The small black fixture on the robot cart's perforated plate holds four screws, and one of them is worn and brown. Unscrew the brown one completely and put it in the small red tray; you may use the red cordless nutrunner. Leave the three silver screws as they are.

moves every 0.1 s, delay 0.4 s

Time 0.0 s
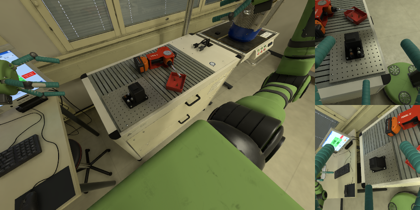C555 R546523364424542549562529573102e601562310 L428554310581543539556461427102e387574234

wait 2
R499502501
R498504502499500500500
R497507504
R496510505498500499500e497504503
R494514507498499498500e496506504
R492517508497499498500e495507505
R490520509497499498500e495509504
R488522509497499498500e494509505
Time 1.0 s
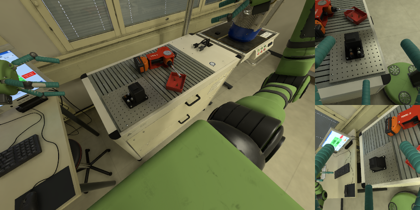C555 R545524365424543548562530572102e601563310 L428554310581543539556461427102e387574234

R485524510496498498500e493512505
R482527510496497498500e492512506
R479529510496496497500e490512508
R476531509496496497500e489514508
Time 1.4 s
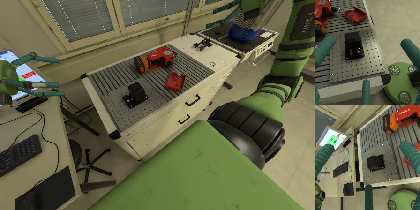C555 R542530367424546546562531572102e599566311 L428554310581543539556461427102e387574234

R472531507496495496500e487512510
R468532505497494496500e485513511
R464532503497493495500e483512513
R461532502498492495500e482512513
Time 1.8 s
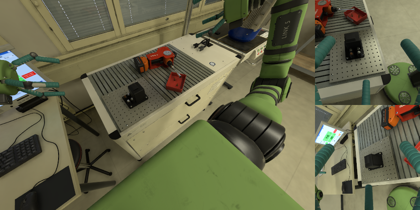C555 R535540371424551540560532573102e596570314 L428554310581543539556461427102e387574234

R458532499498491494500e481510514
R455531496499490494500e479509515
R453529493500489494500e478509515
R452527490501489494500e477508515
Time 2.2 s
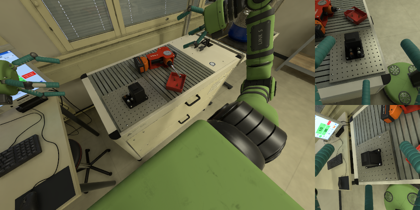C555 R524552373424557532556532576102e590574319 L428554310581543539556461427102e387574234

R452525487502488493500e476505516
R453524485503488493500
R454522483504487492500
R455521481505487492500e476498515
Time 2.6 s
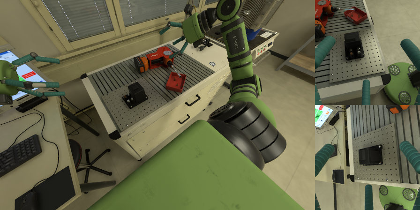C555 R507563372425563522549529582102e582577324 L428554310581543539556461427102e387574234

R458519480505487492500e477495514
R461518479506488492500e479494513
R464517479506488493500e479494512
R468516480507489493500e480493511
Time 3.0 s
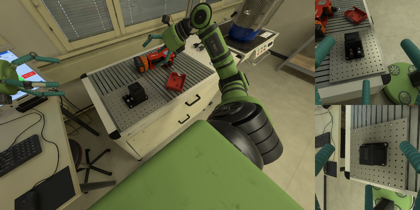C555 R490571367429569513538522590102e573577330 L428554310581543539556461427102e387574234

R471515481507489493500e481492510
R475514482507490493500e483491509
R479513483506491493500e485492508
R483511485506492494500e486491507
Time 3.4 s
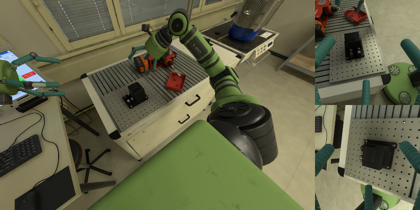C555 R476578359435576508525512596102e566575335 L428554310581543539556461427102e387574234

R485510487506492494500e488490507
R488509489506493495500e491492505
R490508491505495496500e491493504
R493506493503496497500e493495503
